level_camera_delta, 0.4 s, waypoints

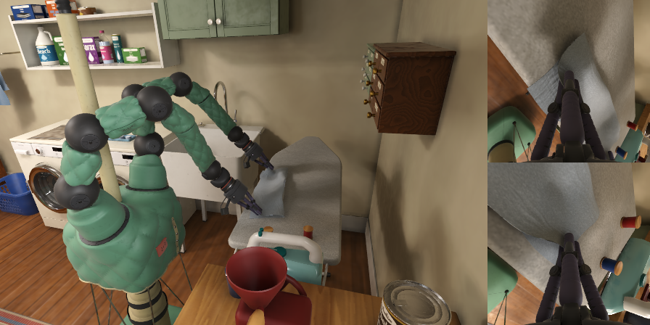R 24 645 944, 69 71 -11, 70 -70 -12, 6. L 103 634 1299, 69 72 -11, 71 -70 -11, 6. Camera 1544, -2 42 91, 100 5 0

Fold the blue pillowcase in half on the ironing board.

R498503501500500501494 L493513501500500500494
